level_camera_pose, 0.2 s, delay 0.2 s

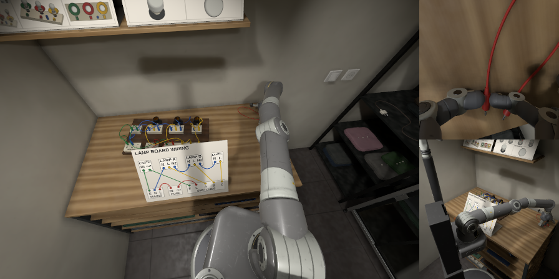R 354 871 780, 0 99 10, 18 -10 98, 5, tips 0 -18 156, 30 108 169, 0 10 155, -30 109 169. Base. Head 16 55. Camera 876, 0 82 57, 100 0 0
R589718445500599510518490598005t500500500i500500500m500500500r500500500 B500500500 E500500

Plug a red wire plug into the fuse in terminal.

R589718445500599510518490598000t500513494i500490506m500484493r500490506
